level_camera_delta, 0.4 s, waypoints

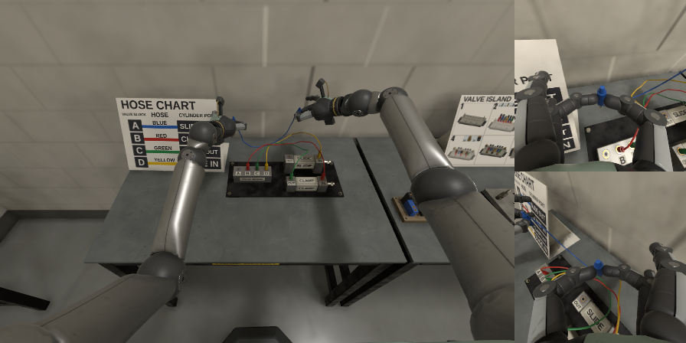R 157 469 703, -63 52 58, 67 -1 74, 6, tips 0 -14 129, 23 78 145, 0 10 131, -23 78 145. L -88 491 673, 26 44 86, 96 -2 -29, 6, tips 0 14 129, 23 -80 144, 0 -10 131, -23 -78 145. Base. Camera 720, 0 75 66, 100 0 0

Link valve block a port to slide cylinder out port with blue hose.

R477597451502485500494t500508496i500501500m500488493r500501499 L506605423507505500494t500492496i500500500m500511494r500499499
